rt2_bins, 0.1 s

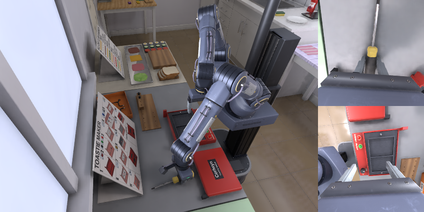R 327 175 990, 0 0 -100, 100 0 0, 90. L 481 437 836, -6 -1 -100, 16 -99 0, 32. Base. Camera 662 840 1691, -14 -71 -69, -98 20 -1

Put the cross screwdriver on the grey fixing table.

0 128 128 128 128 128 128 46 128 128 128 128 128 128 124 128 128 128
